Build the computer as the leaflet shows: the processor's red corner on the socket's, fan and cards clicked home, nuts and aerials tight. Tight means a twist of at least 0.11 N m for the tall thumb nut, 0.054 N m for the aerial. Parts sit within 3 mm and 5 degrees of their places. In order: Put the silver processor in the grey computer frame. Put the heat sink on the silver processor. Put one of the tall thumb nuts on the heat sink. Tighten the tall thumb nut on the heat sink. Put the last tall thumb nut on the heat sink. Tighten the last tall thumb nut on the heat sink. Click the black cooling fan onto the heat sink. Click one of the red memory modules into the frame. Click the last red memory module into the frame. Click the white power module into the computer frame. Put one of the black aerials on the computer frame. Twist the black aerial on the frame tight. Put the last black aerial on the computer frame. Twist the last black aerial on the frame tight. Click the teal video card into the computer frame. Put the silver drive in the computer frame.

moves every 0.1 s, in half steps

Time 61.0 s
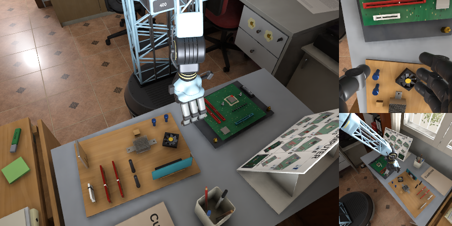C552 R509670385500600501541501409081t500444676i530549678m500548678r470548678e503512460

R423498454500504500500t500499500i500499500m500499500r500499500
R419494456500504500500t500504500i500496500m500496500r500496500
R419496456498504500500t500501500i500499500m500499500r500499500
R421500458498504500500t500504500
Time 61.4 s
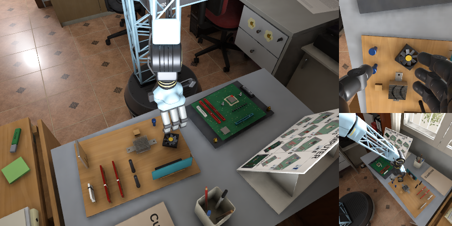C552 R495670377500600500539500408076t500446676i530546678m500546678r470545678e495516456

R423504456t500505500
R423512456500504500500t500507499i500497499m500497499r500497499
R425518458t500501500i500501500m500501500r500501500
R429526462t500502500i500500499m500500499r500501500
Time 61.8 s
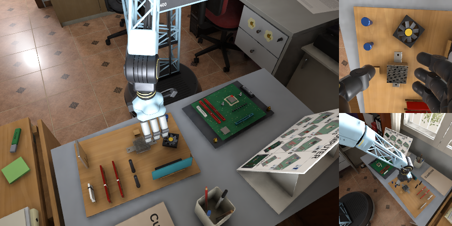C552 R479672369500600501537500407070t500451676i530545678m500545678r470545678e486522451

R437530463t500499500i500502500m500502500r500502500
R453528473498502500500t500501500i500501500
R470516483t500500499
R486506492t500501500
